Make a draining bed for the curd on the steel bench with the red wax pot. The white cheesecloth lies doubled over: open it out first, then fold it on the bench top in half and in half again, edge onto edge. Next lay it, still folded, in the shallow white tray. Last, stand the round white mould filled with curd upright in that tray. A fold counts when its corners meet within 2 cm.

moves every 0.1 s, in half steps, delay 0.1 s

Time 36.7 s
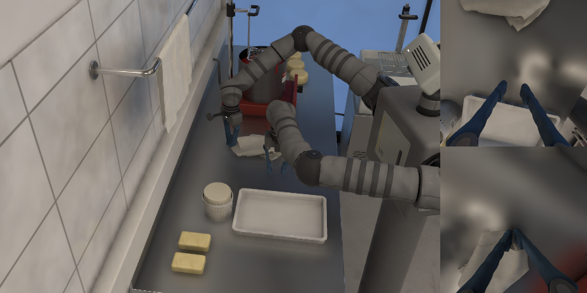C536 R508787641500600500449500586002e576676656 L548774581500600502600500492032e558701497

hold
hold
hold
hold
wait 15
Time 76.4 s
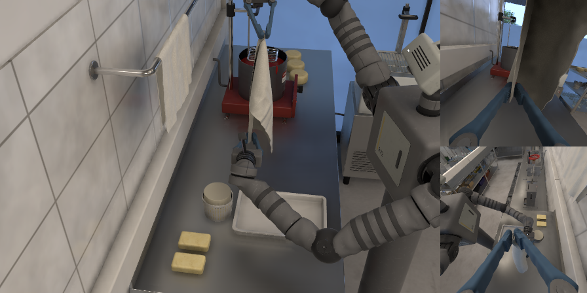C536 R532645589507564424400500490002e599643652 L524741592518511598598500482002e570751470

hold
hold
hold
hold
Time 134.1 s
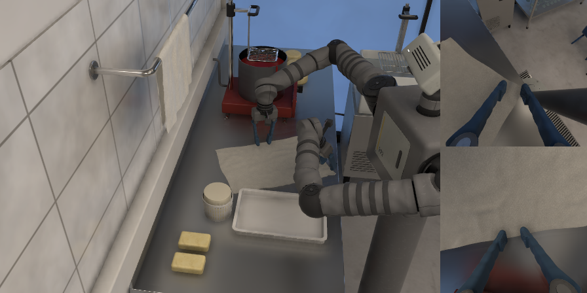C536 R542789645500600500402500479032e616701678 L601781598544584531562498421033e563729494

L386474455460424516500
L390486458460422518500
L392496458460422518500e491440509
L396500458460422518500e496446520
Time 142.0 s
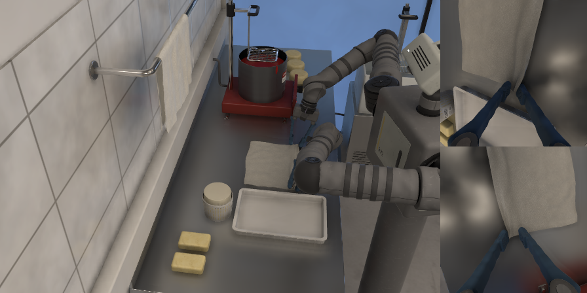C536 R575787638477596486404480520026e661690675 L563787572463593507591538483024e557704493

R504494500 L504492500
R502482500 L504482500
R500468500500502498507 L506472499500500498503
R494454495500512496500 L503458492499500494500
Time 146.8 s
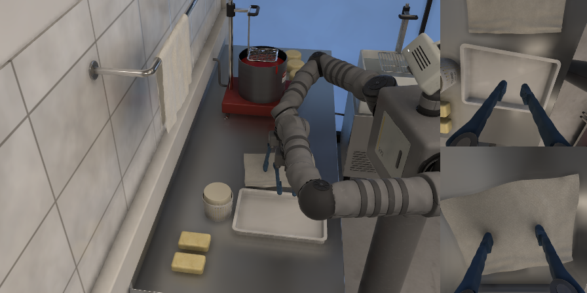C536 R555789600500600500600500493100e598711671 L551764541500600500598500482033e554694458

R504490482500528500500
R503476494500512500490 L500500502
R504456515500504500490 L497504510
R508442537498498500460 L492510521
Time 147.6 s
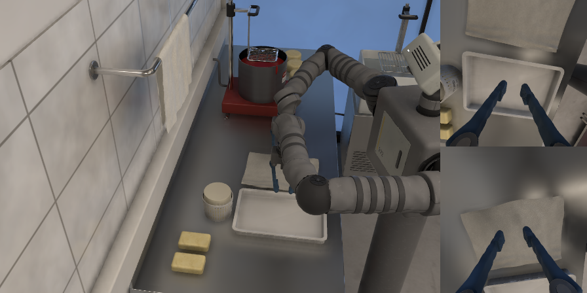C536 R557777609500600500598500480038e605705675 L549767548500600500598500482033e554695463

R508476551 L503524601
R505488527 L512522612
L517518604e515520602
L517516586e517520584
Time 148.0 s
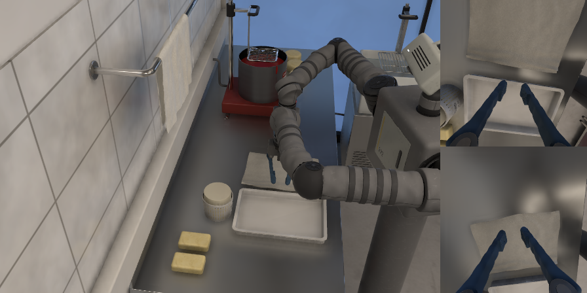C536 R559773617500600499598500481034e616699678 L549771565501600500598499482033e554698480

L510510553
L505504527
hold
hold
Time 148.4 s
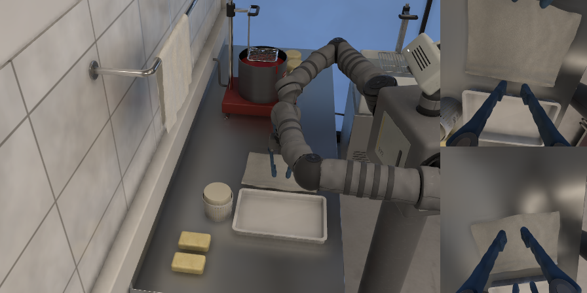C536 R559773617500600500598500481034e616699678 L551773574500600500598500482033e557700491

L500500502
hold
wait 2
R500518500 L500518500
R500536500 L498536500500502500500
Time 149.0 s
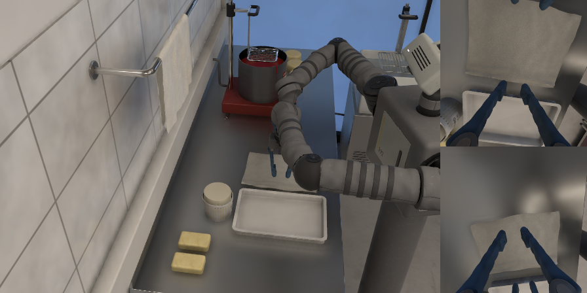C536 R559773617500600500598500481034e616699678 L551773574500600500598500482033e557700491

R500558498500502500500 L496558500500504500500
R500570498500504500500 L494570501500504500500
R500568498 L494568499
R500558500 L496558500500502500500
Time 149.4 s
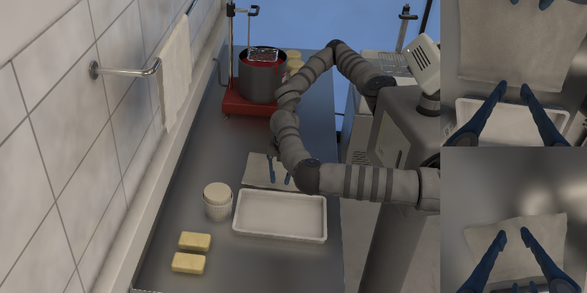C536 R559781617500600500598500480034e615701678 L550781574500600500598500480033e557705492

R500538500 L498538500
R500522500 L498524500
R500510500
R500508500500502500490 L500508500500500500490
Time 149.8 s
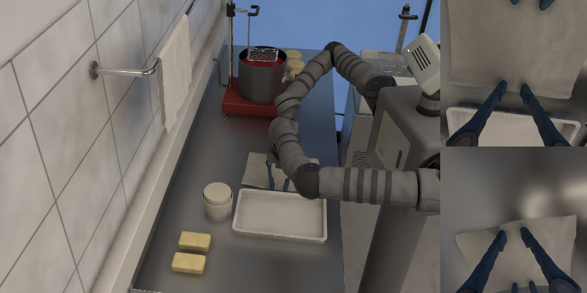C536 R559788617500600500598500479034e613703677 L550788574500600500598500479033e558709493

R500510500500502500490 L500510500500500500490
R500512500500500500490 L500514500500500500490
R500512500500500500490
R500512500500500500490
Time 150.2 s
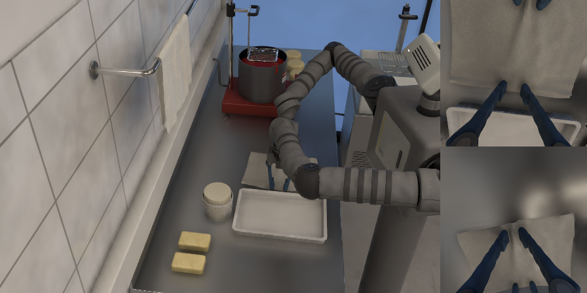C536 R559789617500600500598500479024e613703677 L550788574500600500598500479033e558709492

R500512500500500500491 L500512498498500500490
R500510500500500500493 L500512498498500500490
R500510502500500500495 L500510498500500500493
L500510498500500500494
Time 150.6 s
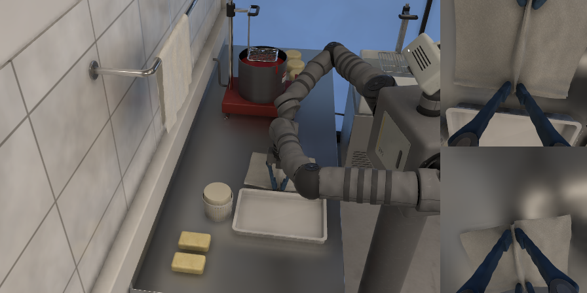C536 R559789617500600500598500479008e613703677 L550789575500600500598500479008e558709493

hold
hold
R500502502 L498502500
R498492502 L498492500
R494476501 L494476501
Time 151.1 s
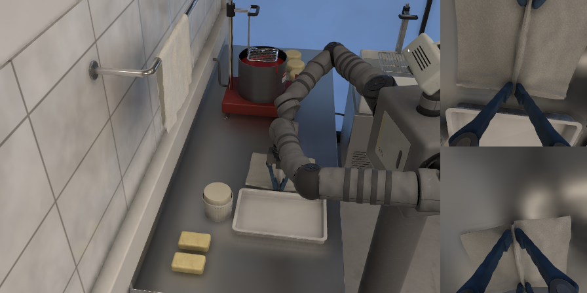C536 R559789617500600500598500479008e613703677 L550789575500600500598500479005e558710492

R490460503 L490460501500500500495
R479444506 L479444504502500500500
R465436508 L465436508504500500500e496468498
R447428510 L446428512508500503500e498466498
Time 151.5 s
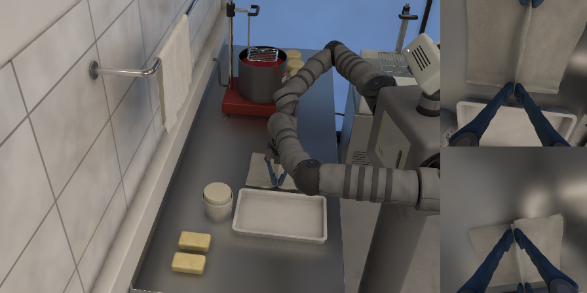C536 R556782618500600500598500479003e614702677 L547782575500600501598500479004e557706492

R432424513 L432422515510500503500e498464500
R422420515 L422418515511500505500
R418418517e447496484 L418418517511500505500
R418418517 L415418519513500506500
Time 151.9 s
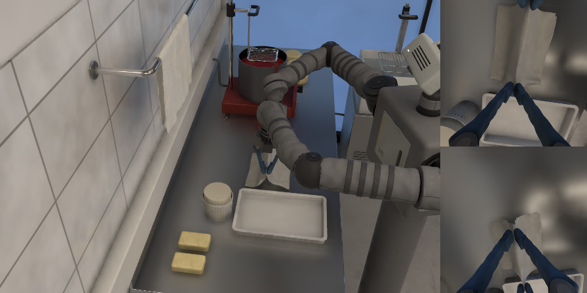C536 R545769620500600500598500479003e609703676 L536769577498600506598503479003e557700492

R418420517 L415420519513500506500
R415430519 L413428519515500510500
R415444519 L413442519517500514500
R422464515 L422462517516498518500
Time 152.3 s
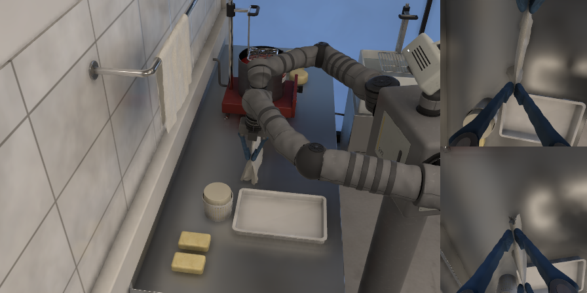C536 R531756623500600499598500479003e599701673 L521756581494599514598508480003e558693494

R440484511 L438482513514498518500
R488506503 L485506504505498511500
R537524492 L537524492494500499500
R584538483 L587540481481500490500
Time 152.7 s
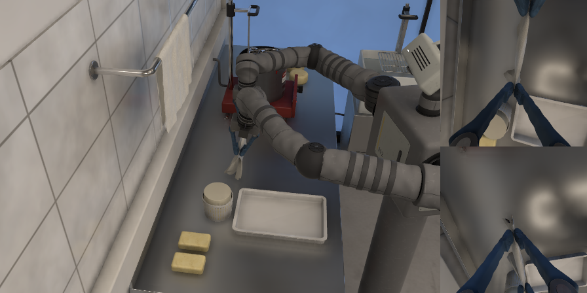C536 R523754624500600500598500479003e591701669 L513753582487597520597517481003e558692494

R609546478 L612548474474500483500e500508504
R615554477498500500500 L616556473475500487500
R607560478496500500500 L607562476480500498500
R593568480492500499500 L589570478488498517500
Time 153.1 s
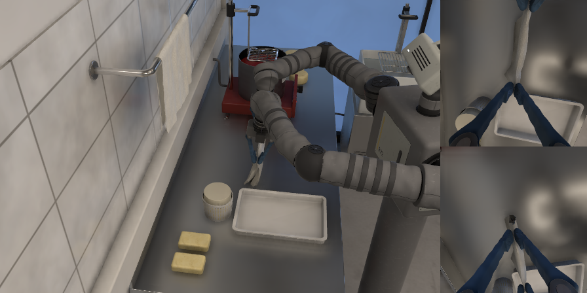C536 R538760622499600500598501479003e603702674 L529760579493599509597509480003e557694493

R578574483490500501500 L576576482496498532500
R568576485488500501500 L566578485504500539500
R562574485488500501500 L562576487506500539500
R556566486 L556566488507500531500
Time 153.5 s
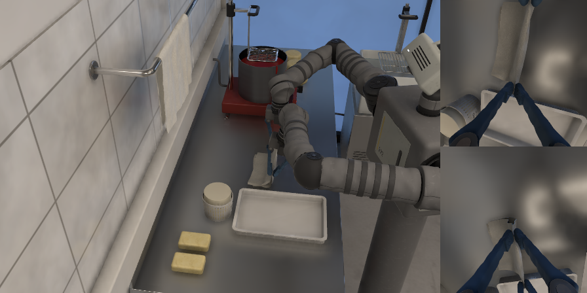C536 R554774618499600495598500479003e614700678 L544774575475597505595526480003e556698490

R551556490494500501500 L551558492504500521500
R545546491 L545548491
R541540492498500500508 L539540492500500504510e503528506
R533530494 L533528494500500500508e502522504
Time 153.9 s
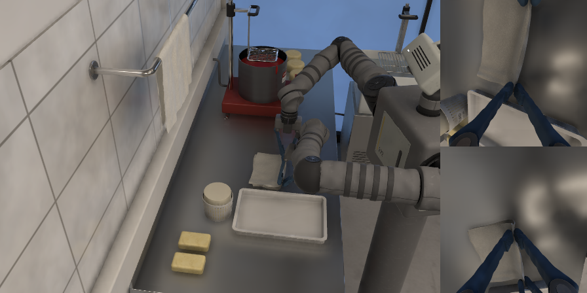C536 R562784616498600492598500479003e620699679 L553784574463593508591537481003e557702490

R527524495500500500521 L527518495500500500521e502516502
R517514496 L519506496
R510508497500500500524 L512498497500500500520
L506494499
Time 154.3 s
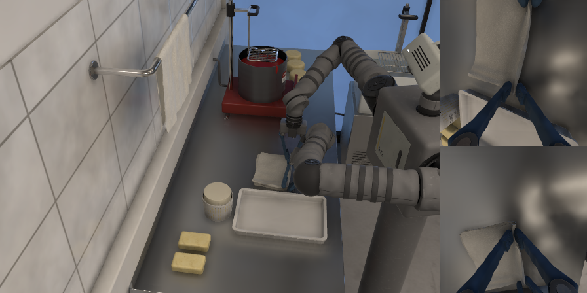C536 R566788615498600492598500479003e622698679 L557787573463593508591538481011e557705491

R504498500500500500524 L502492500500500500517
R504486500 L502486498
R504472498500498500500 L504476496500500500508
R506454499500494498500 L505458491498500496500
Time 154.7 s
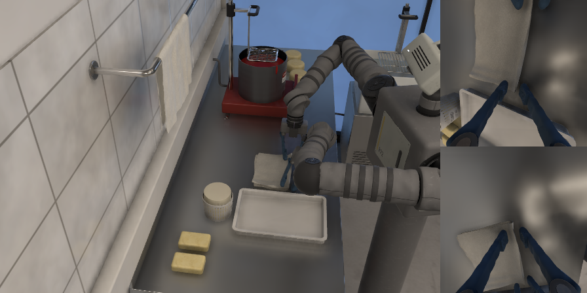C536 R567787615498600492598500479028e623698679 L558785573463593508591538481030e557704491

R506444499500486498504 L504442480497500490500
R502444500502470496500 L495424455494500477500
R498452500503452494500 L486410430494500465503
R492460501505438492500 L478400407491500457500
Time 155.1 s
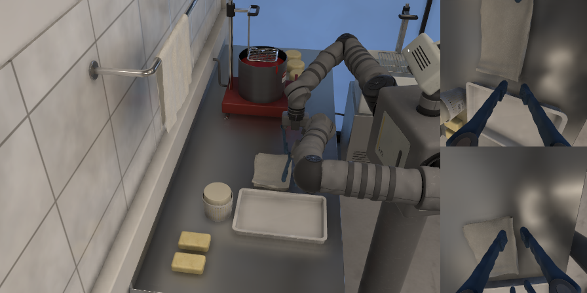C536 R568778615500600492599499490032e625696679 L558775568470595506593530480033e556698487

R488466501505432492500 L478396393491500453500e492454388
R484476502505432494500 L485404378491500459500e499456381
R482484502502434496503 L497418361493500469500e509460368
R477494504502438500500 L509432346e520462353
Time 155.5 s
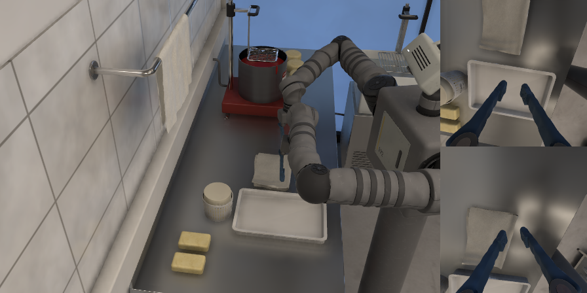C536 R566773615505600495597496524032e620698679 L555760552492600502598508479033e554690468

R475500503502442502500 L518442335497500492500e534464341
R473504503502444504500 L523446328e549466334
R472504501500444504500 L525448326e565468334
R472504501500444504500 L525450326
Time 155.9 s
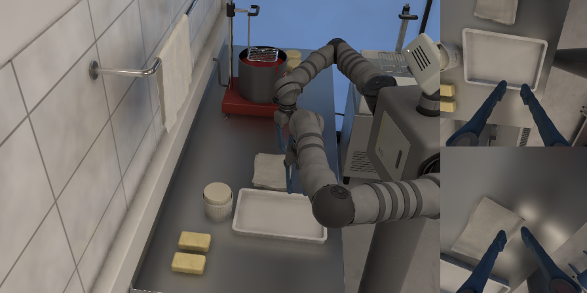C536 R562772616506600498580496560035e615700678 L557748522499600501598501479033e559684441

R472504501500444504500 L525450326
R472506503502446504500 L525450326
R472506503501446506500 L525450326
R472506503501446506500 L527450326
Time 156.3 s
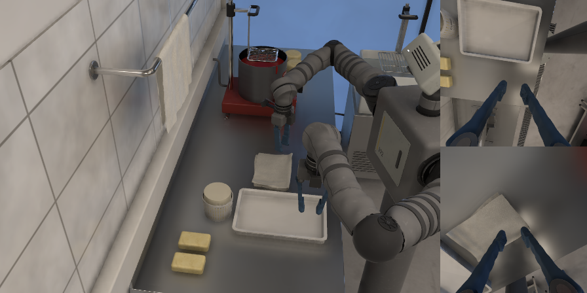C536 R557773616504600500556498583035e612702677 L561739492499600501598501479033e574679413

R474504501500446504500 L527452330
R478504502500452504500 L525458352
R482502502500462502500 L519468381
R488502503500476502500 L512480425
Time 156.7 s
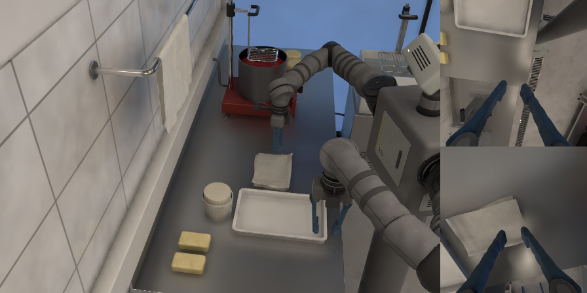C536 R553774616501600500531500595035e610703676 L565732467499600501598501479033e599677391

L504490460
hold
R498500500
hold
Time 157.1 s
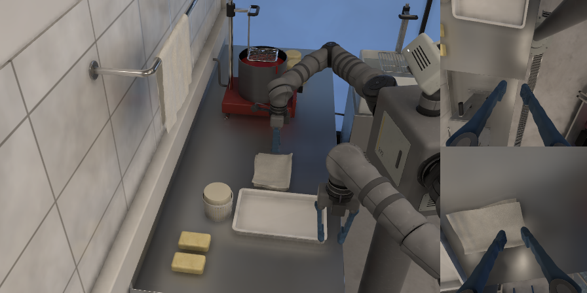C536 R551774617500600500521500598035e609703676 L566729458500600500598500479033e608678386

hold
R500500500
hold
R500502500498500496504
R496504500496502485500
R492510503493504471517e457510487
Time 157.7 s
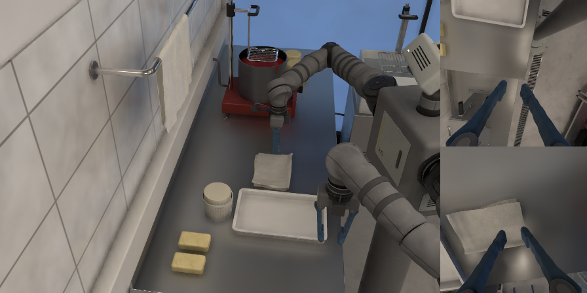C536 R551774617501600500521500598035e609703676 L566729458500600500598500479033e608677387

R485516504487508454500
R483518506485508440527
R481520506481510432500
R479520504480510429514
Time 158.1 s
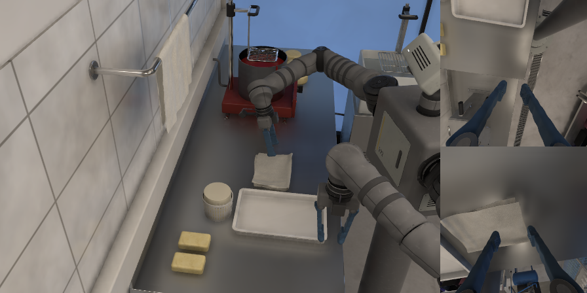C536 R549776617524597493525501597065e600706673 L566729458500600500598500479033e608677387

R479518504480512427500
R479516504481510432511
R481514504483510440500
R483510504487508454500
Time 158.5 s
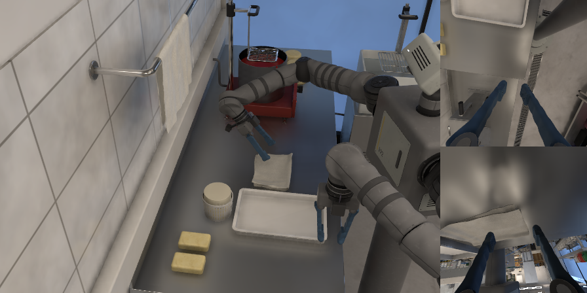C536 R545780618564573478532501595089e582712662 L566729458500600500598500479033e608677387

R488506503493506473500
R494502501497502488500
hold
hold
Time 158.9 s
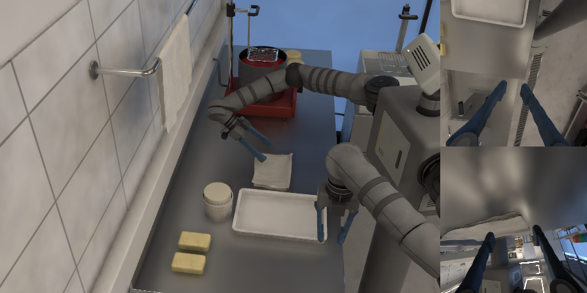C536 R544781619575560472535500594089e572713654 L566729458500600500598500479033e608677387

hold
R504502500505496513493
R508504499507494527480
R513506495511490545500
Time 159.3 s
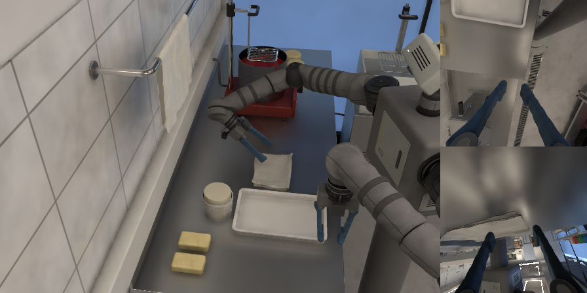C536 R544781619573563474534500594089e572713655 L566729458500600500598500479033e608677387

R515506494516490558469
R515504492517488566500
R515502492518488570487
R515502492516488570500
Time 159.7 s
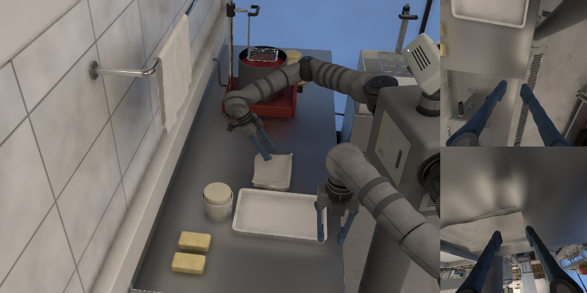C536 R547782618549586486527501596052e585712665 L566729458500600500598500479033e608677387

R515502490517488568490
R515506490515488562500
R513512491512490554500
R509524493506492537500
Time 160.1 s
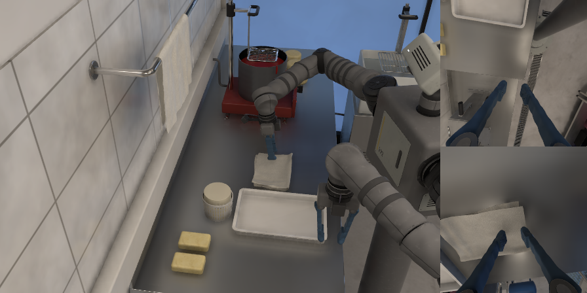C536 R549783616512599498519500598035e601708673 L566729458500600500598500479033e608678387

R504532496
R502532498
R502522500
R502512500
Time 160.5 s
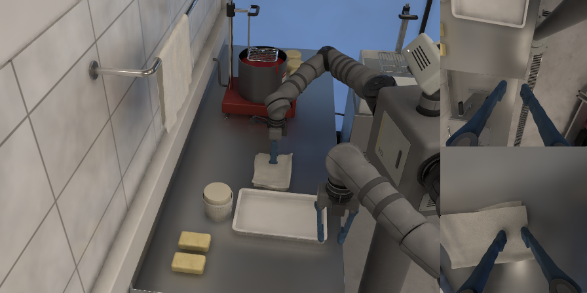C536 R550788616500600500517500599035e607707675 L566729458500600500598500479033e608677387

R500506500500500500490
R500510500500500500490 L500500500
R500512500500500500490
hold
R502512500500500498490
